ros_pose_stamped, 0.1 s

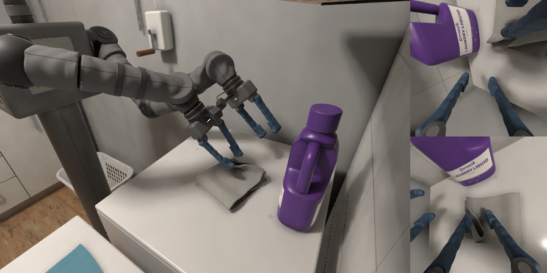R 731 141 935, 58 20 -79, -6 -96 -28, 34. L 788 265 989, 68 7 -73, -71 30 -64, 50. Camera 948 -305 1303, -50 70 -51, 83 56 -3
right_pose: {position: {x: 0.7307, y: 0.1410, z: 0.9350}, orientation: {x: -0.944, y: 0.074, z: -0.296, w: 0.127}}
right_gripper: {position: 0.0338}
left_pose: {position: {x: 0.7883, y: 0.2646, z: 0.9886}, orientation: {x: -0.558, y: 0.743, z: -0.192, w: 0.316}}
left_gripper: {position: 0.0498}

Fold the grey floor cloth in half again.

right_pose: {position: {x: 0.7150, y: 0.0888, z: 0.9770}, orientation: {x: -0.945, y: 0.074, z: -0.292, w: 0.126}}
right_gripper: {position: 0.0598}
left_pose: {position: {x: 0.7880, y: 0.2646, z: 0.9887}, orientation: {x: -0.558, y: 0.742, z: -0.192, w: 0.317}}
